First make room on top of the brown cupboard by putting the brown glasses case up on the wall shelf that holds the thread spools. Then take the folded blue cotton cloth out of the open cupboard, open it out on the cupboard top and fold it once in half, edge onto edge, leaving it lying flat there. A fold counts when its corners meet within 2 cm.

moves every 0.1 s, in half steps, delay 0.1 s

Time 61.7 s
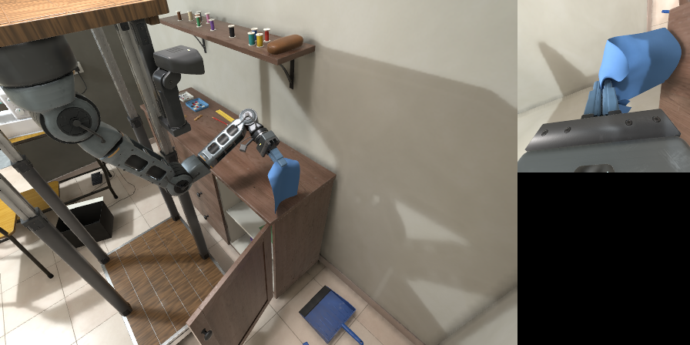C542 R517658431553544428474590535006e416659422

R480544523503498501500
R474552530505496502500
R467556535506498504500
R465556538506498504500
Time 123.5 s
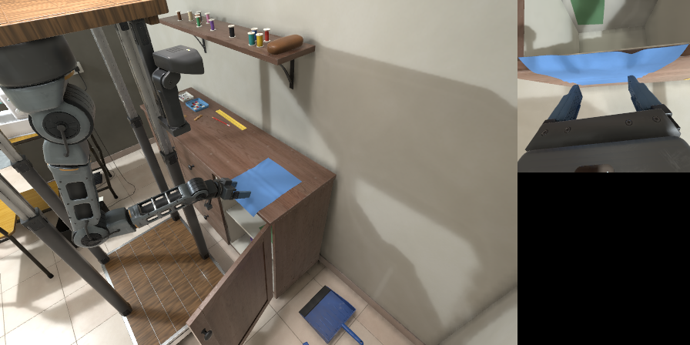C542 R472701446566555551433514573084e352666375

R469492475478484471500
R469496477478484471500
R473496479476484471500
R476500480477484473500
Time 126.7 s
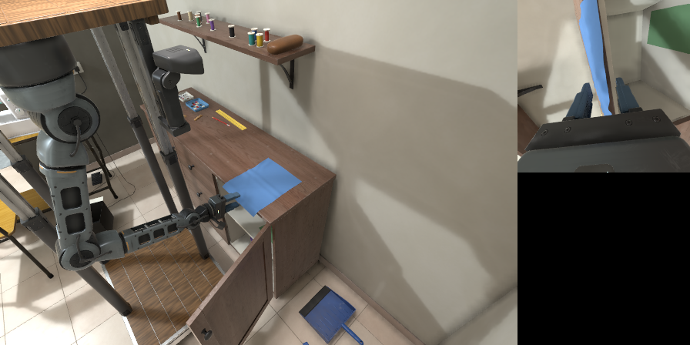C542 R469712444575524561481597484044e359664356

R506496508
hold
hold
R498498501502500499460
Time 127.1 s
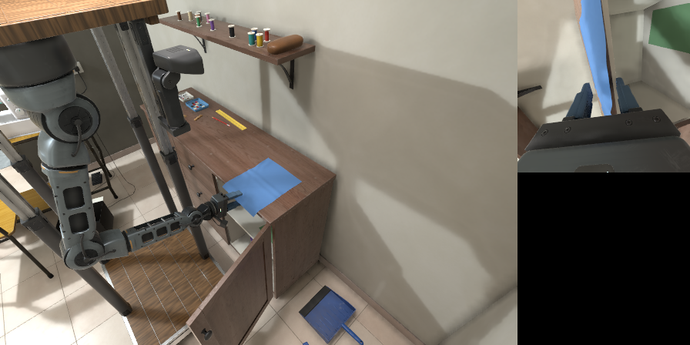C542 R470712445575525561481597484044e360664357

R498498501502500499460
R498498501500500500460
hold
R498496501500500500460
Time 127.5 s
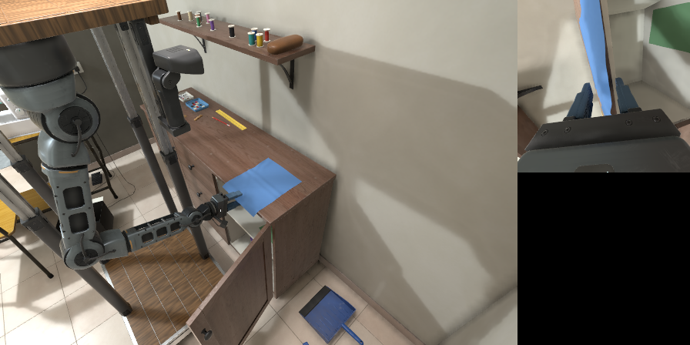C542 R470712445575524561481597485034e360664357

R498496501500500500466
hold
hold
hold
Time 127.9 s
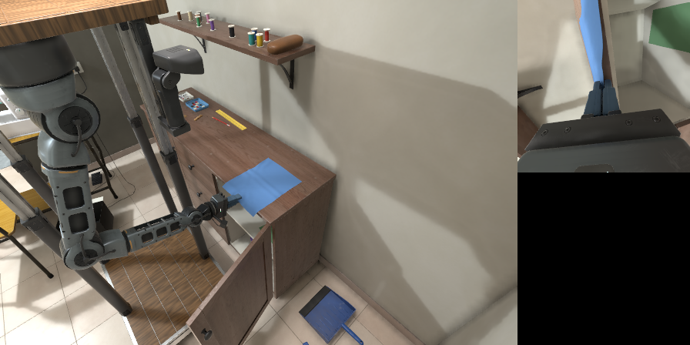C542 R470711445575523562482597485002e359664357

hold
hold
hold
R501490502493500508500
R503474503486500513500
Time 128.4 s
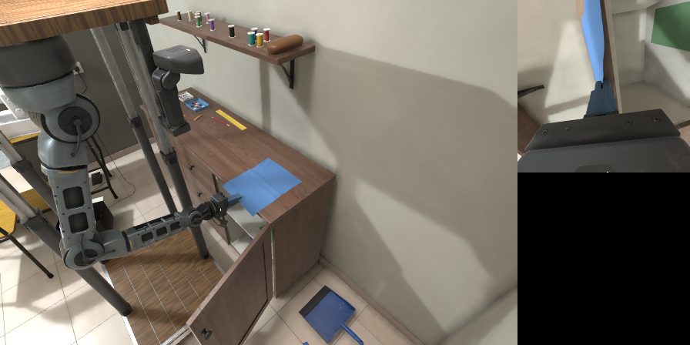C542 R470711445575523562482597486002e360664356

R508460507485500516500
R511456510484500518500
R516460515481500522500
R520464519480500524500
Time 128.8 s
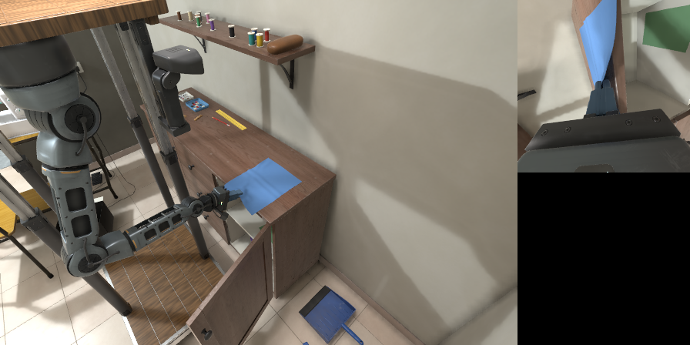C542 R472704446571540558469592475002e370663348

R526470523479500525500
R530474526477500526500
R534480531477500526500
R537486534477502526500
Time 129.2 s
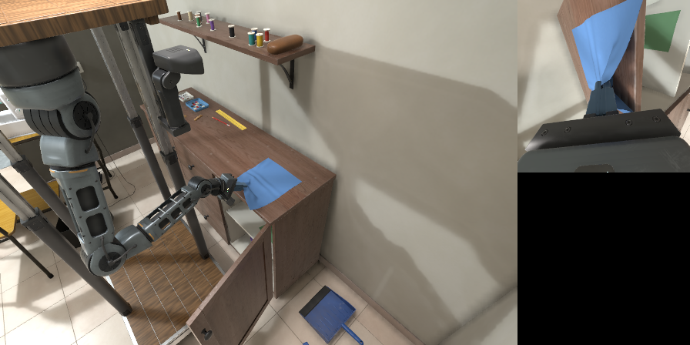C542 R478698451562560551454580461002e382667357

R543490537479502525500
R548492542480500524500
R549494546482500524500
R552496547481502522500
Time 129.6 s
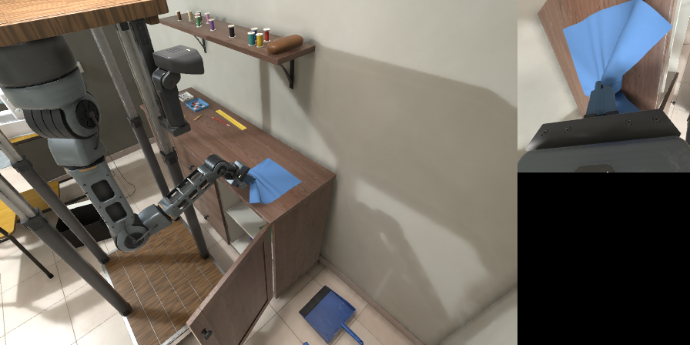C542 R488697459549577541441564451002e389671387

R554498546482502519500
R555498548483500516500
R557500547485500516500e553458634
R557500549487502515500e559450618
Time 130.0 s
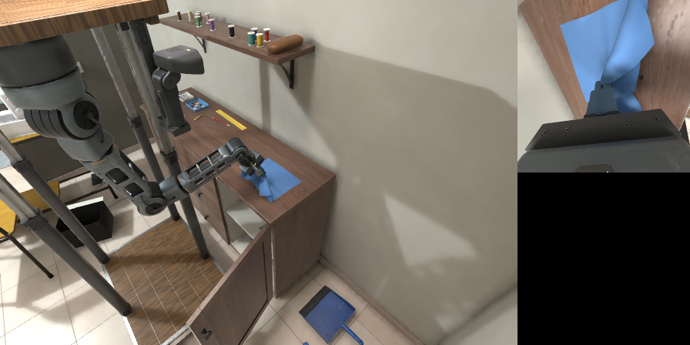C542 R499697469537587531433549444002e399665418

R555500548487502515500e563446599
R554500546488500512500e566442582
R551502545488500512500
R548504542490500511500
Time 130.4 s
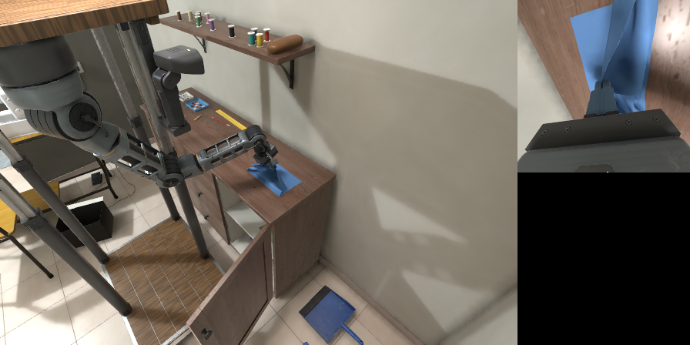C542 R511698479528593523428536441002e413653437

R536504530493500508500
R522504519495500504500
hold
R501498502
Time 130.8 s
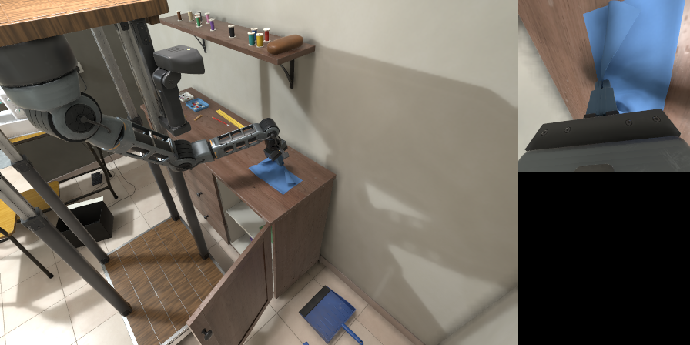C542 R518700484522596519426529439002e421647442

hold
hold
hold
hold
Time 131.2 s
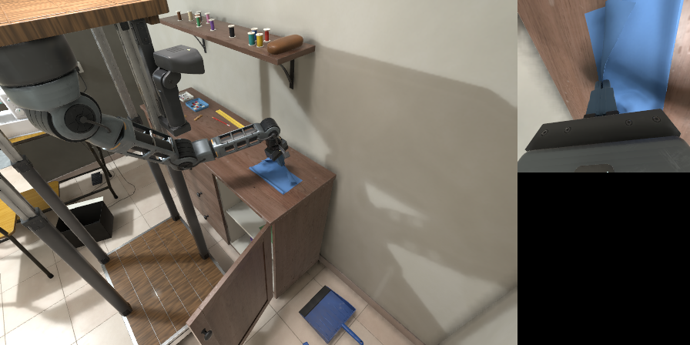C542 R518700484522596519426529439002e421647441

hold
R496496500
hold
hold
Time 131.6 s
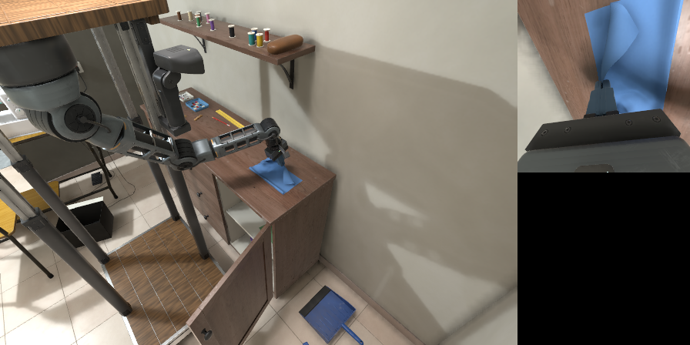C542 R518700484522596519426529439002e421647441

hold
hold
hold
R502502504497502503500
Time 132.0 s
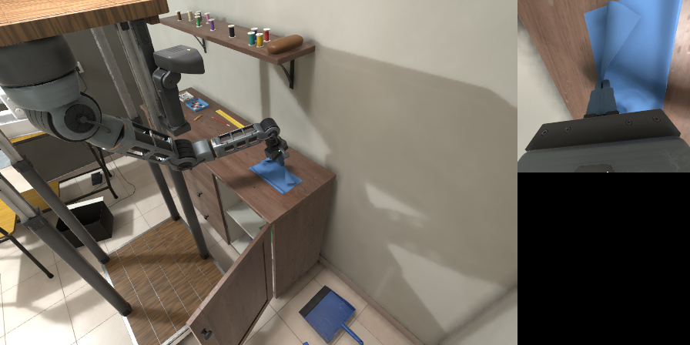C542 R518700484522596519426529439002e421647441

R506510508494502507500
R507516510491500509500
R504520509491500509500
R502524505493500508500
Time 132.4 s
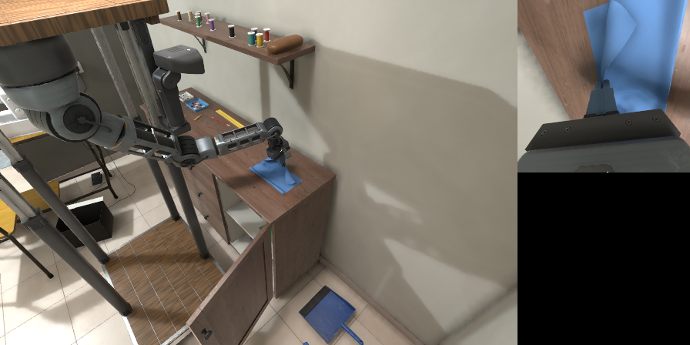C542 R520703486517597514425522438002e427642443

R502524505496500506500
R501522502497500503500
R498516501
R497508499498500501500
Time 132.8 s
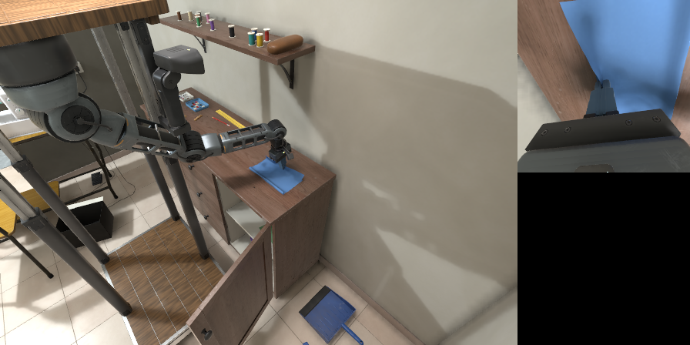C542 R521708487514598511424517438002e431639443

hold
hold
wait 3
R496494500500500500528
R495490498500500500540
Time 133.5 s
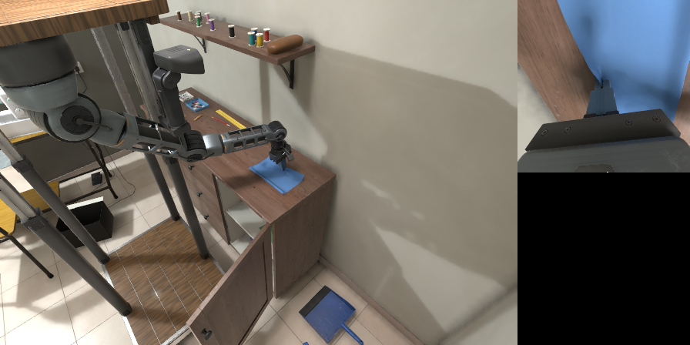C542 R520709487513599510424517438002e431639443

R495490498500500500540
R496494500500500500540
R498496501500500500540
R498496501499500498540
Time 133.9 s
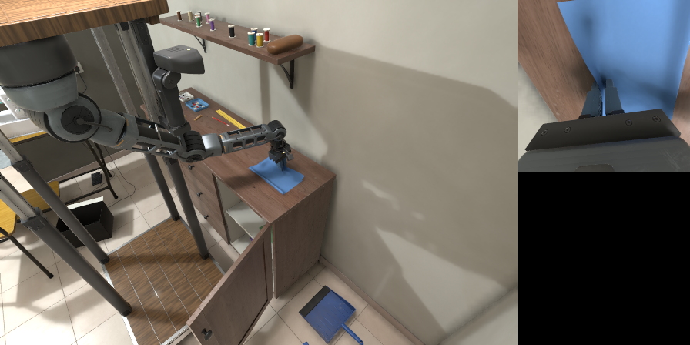C542 R520709486513599511424517438021e431639443

R500496500499500498533
hold
hold
R496496500
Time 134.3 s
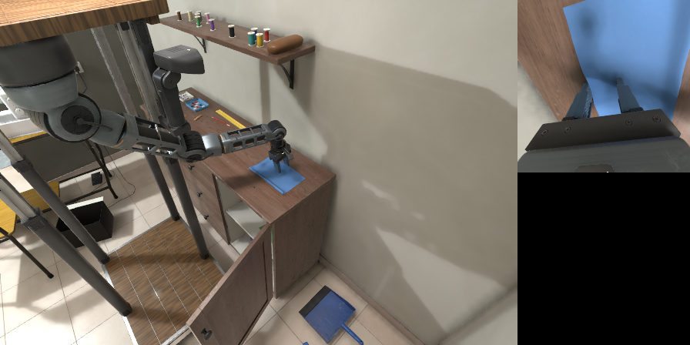C542 R520708486514599510424517437054e431639443

hold
hold
hold
R497484499499500503500
R493472494498500505484e501490511
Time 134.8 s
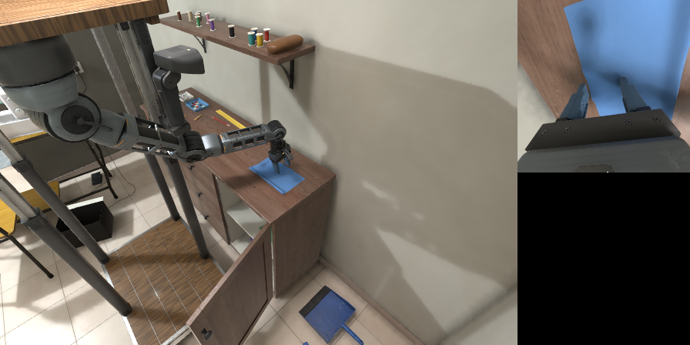C542 R520708486513599510424517437058e431639443

R478466481494500507500e486504508
R460472466493500508500e469522499
R446482454493500508500
R441490448494500507500
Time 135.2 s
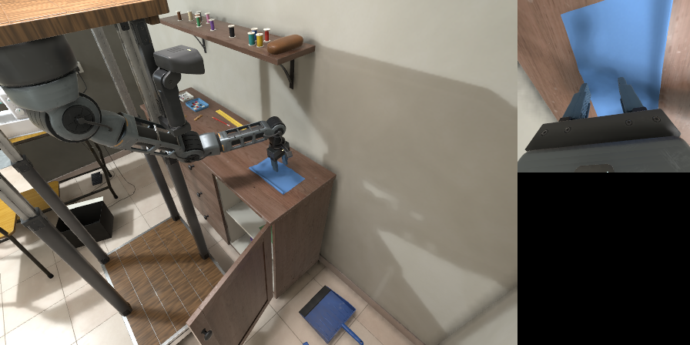C542 R515703481508599507423511437043e425643443

R436498446494500507500
R439502449494500507500
R453508460496500506500
R470516474e478518486
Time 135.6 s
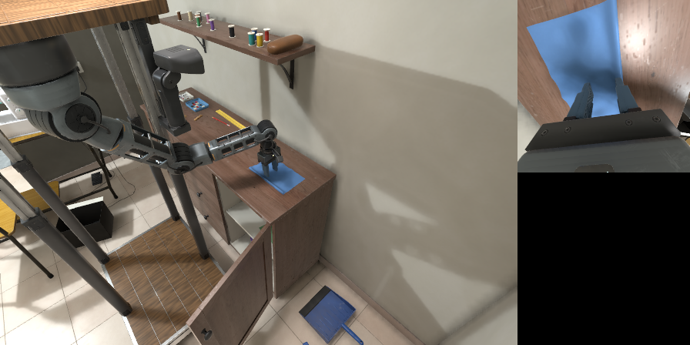C542 R503703471504600503423505437042e416652437

R483522488
R489522494
R494518496
R495512498
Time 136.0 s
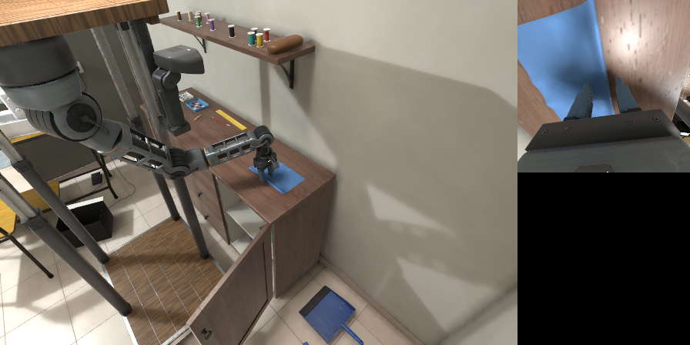C542 R500708468503600503423504437042e414654436

R496506500
hold
hold
hold
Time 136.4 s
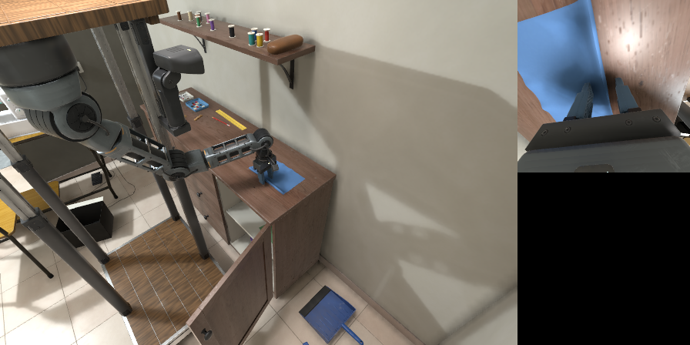C542 R500710468503600503423504437042e414654435

R498498501500500500488
R498498501500500500460
R497498499500500500460
R497496499500500500460
hold
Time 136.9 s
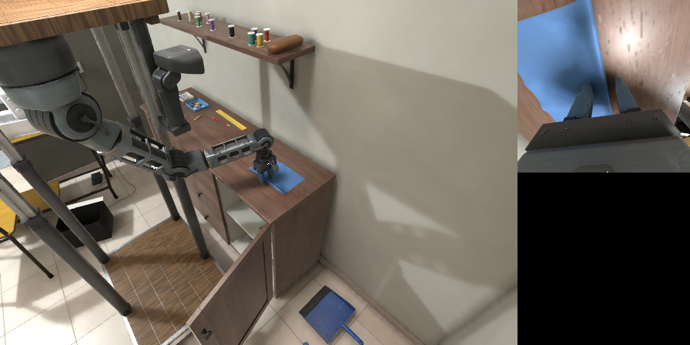C542 R500710468503600503423504437032e414654435

R498496501500500500467
hold
hold
hold
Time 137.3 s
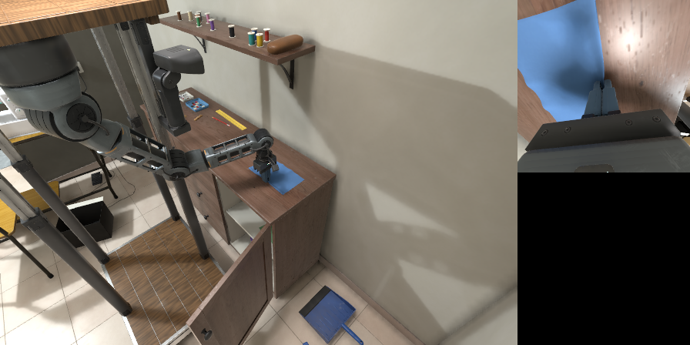C542 R500710468502600503423504437002e414654435

hold
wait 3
R495496498505500491500
R491496495510500484500
R488498492516500477500
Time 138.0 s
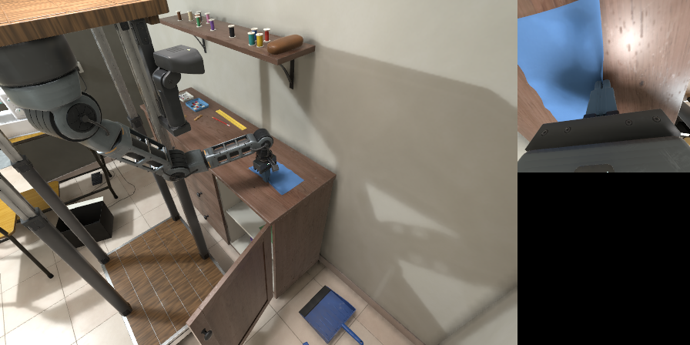C542 R499710468506600505423508437002e410657432

R487498491520500476500
R484496490522500472500
R484494490526500470500e440542417
R486494489526500470500
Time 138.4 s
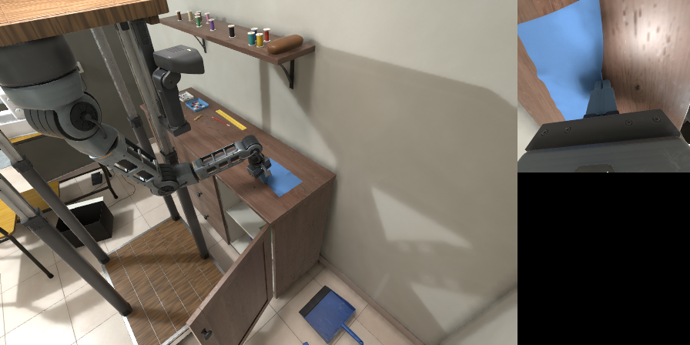C542 R497710466524595519426530440002e398665418

R487494491522500472500
R488494492520500476500
R489494494517498479500
R492494497513498485500
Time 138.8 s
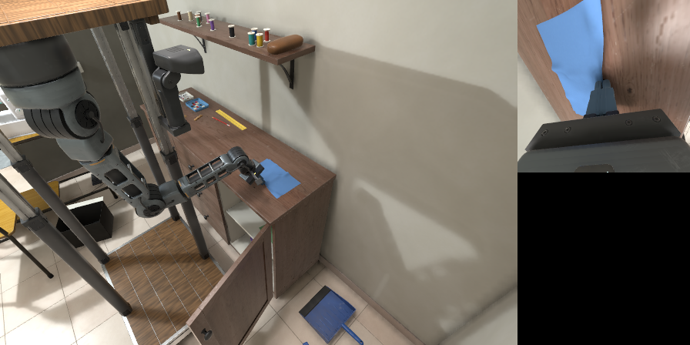C542 R495709464541585533434553446002e392670400

R493496499509500491500
R496496500505500496500
hold
hold
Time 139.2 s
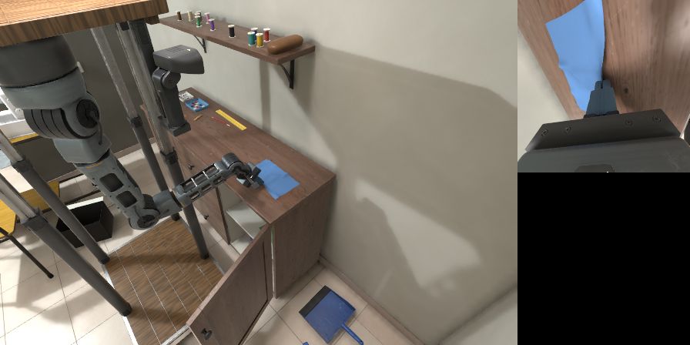C542 R494709463546581537437559449002e391671394

hold
hold
R498498501
hold
R498498501
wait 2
R498494501500500500514
R498490501500500500528
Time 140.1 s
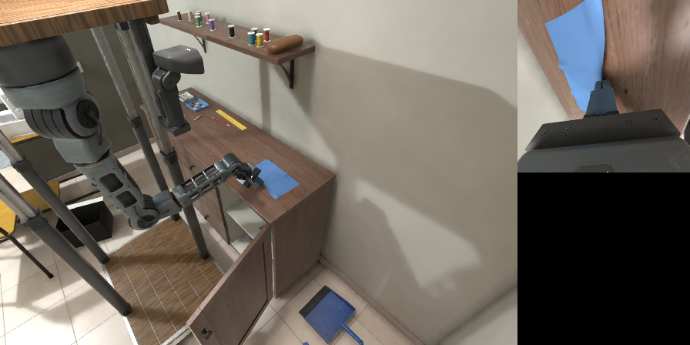C542 R494709463546581537437559449002e391671395

R498486501
R498484501499500498531
R498486501
R498488501500500500519
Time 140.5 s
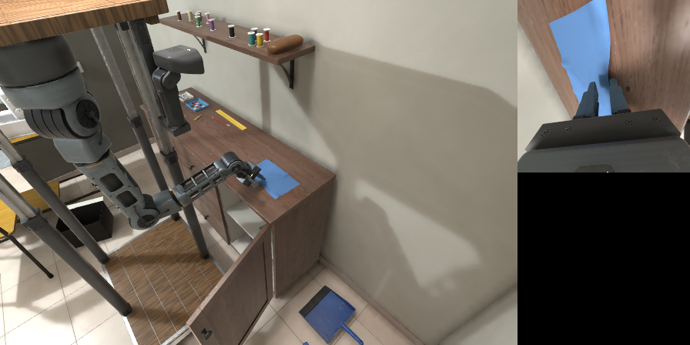C542 R494706463546581537438559449032e391671395

hold
R498494501
hold
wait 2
R490486493501500497500
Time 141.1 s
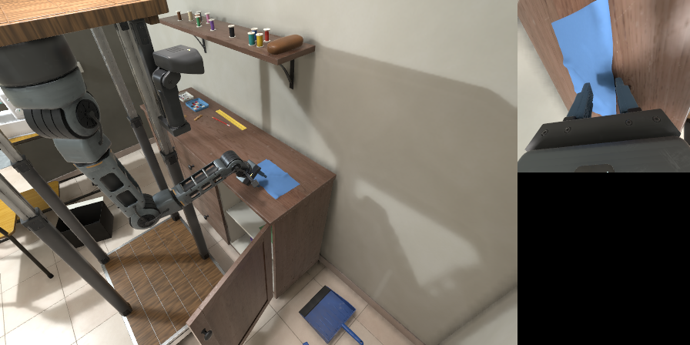C542 R494706464546581537437559449042e391671395

R481472487503500497500
R473460479505500496500
R467454476504500494540
R458454466507500490540
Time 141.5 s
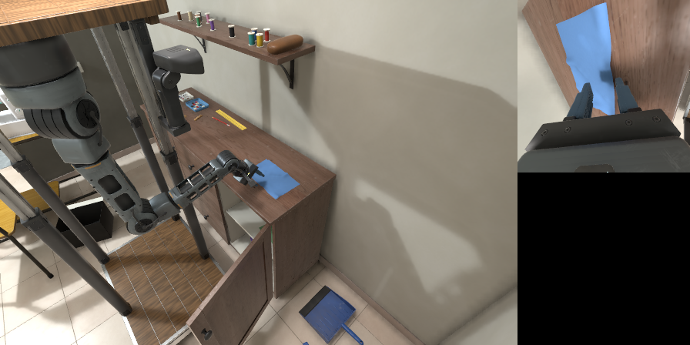C542 R490700460548579539439562450042e389671385

R449460460510500489540e488490378
R439472449513500485540e482476350
R431480441515500480540
R425486437517500479537
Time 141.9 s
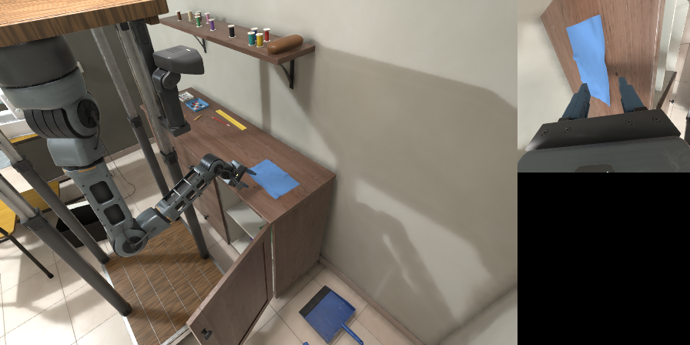C542 R479693451555571544445571455062e384667357

R423488438518498481500
R428488443516498482500
R435490449514500483500
R449492462511500486500
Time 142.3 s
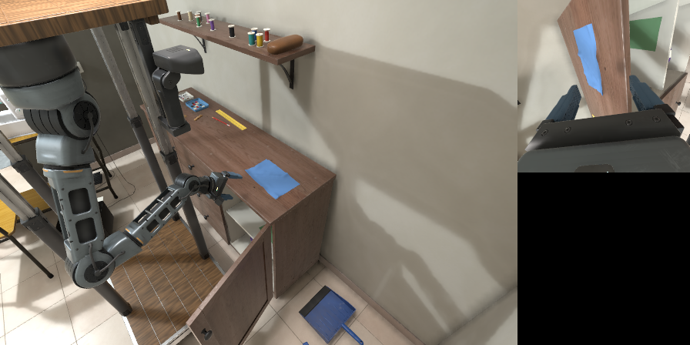C542 R464691438564557552456582464094e369656335

R463494473508498490500
R481496487
R493498494502500499500
R498498501
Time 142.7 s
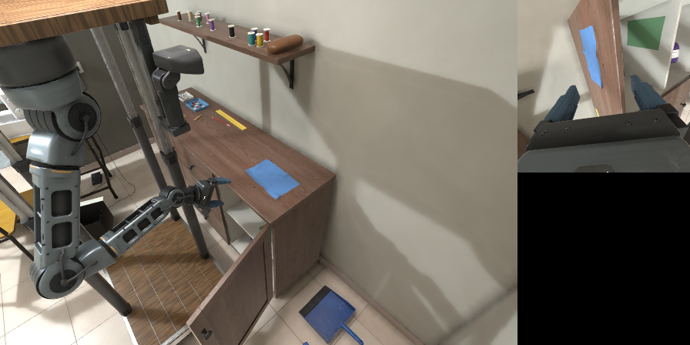C542 R458690433567550555461587468094e362652331

hold
hold
hold
hold
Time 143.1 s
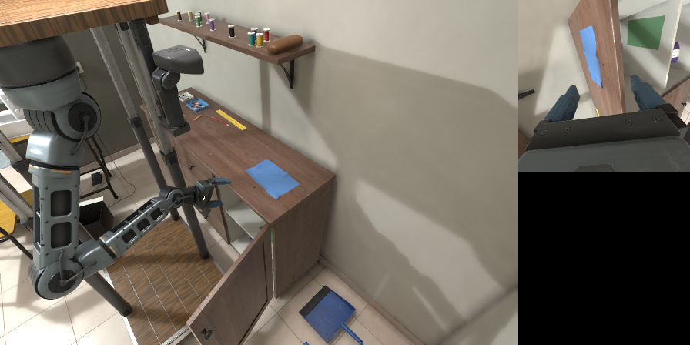C542 R458690433567550555461587468094e362652331

hold
hold
hold
hold
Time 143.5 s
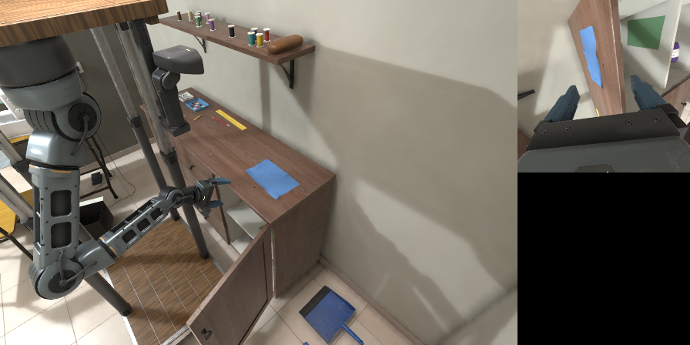C542 R458690433567550555461586468094e362652331

done
